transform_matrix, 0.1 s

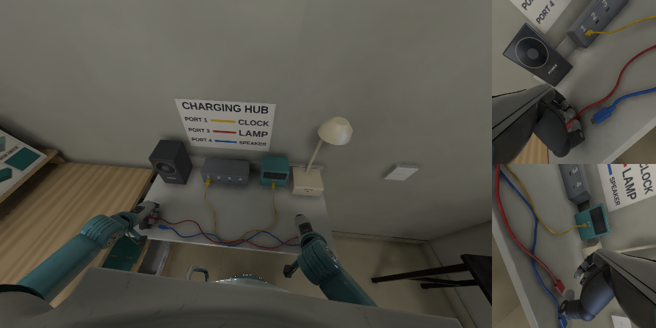R 316 -184 33, 12 -42 -90, 96 26 0, 16, tips 17 25 106, 17 68 107, 6 44 74. L 315 393 -5, 1 7 -100, -100 -1 -1, 0, tips 17 -35 105, 19 -56 107, 7 -45 63. Base. Camera 115 8 631, 63 7 -77, 11 -99 0
right matrix: -0.236 0.965 0.117 0.316 0.868 0.264 -0.422 -0.184 -0.437 0.002 -0.899 0.033; gripper: 0.016; thumb: 0.017 0.025 0.106; index: 0.017 0.068 0.107; middle: 0.006 0.044 0.074
left matrix: 0.010 -1.000 0.012 0.315 -0.998 -0.009 0.068 0.393 -0.068 -0.012 -0.998 -0.005; gripper: 0.000; thumb: 0.017 -0.035 0.105; index: 0.019 -0.056 0.107; middle: 0.007 -0.045 0.063
base: 0.000 0.000 0.000

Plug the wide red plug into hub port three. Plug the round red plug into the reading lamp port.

right matrix: -0.237 0.965 0.116 0.316 0.867 0.264 -0.422 -0.184 -0.438 0.001 -0.899 0.025; middle: 0.006 0.044 0.075
left matrix: 0.011 -1.000 0.001 0.312 -0.998 -0.011 0.070 0.394 -0.069 -0.002 -0.998 -0.009; gripper: 0.001; thumb: 0.018 -0.040 0.103; index: 0.019 -0.052 0.105; middle: 0.007 -0.044 0.064
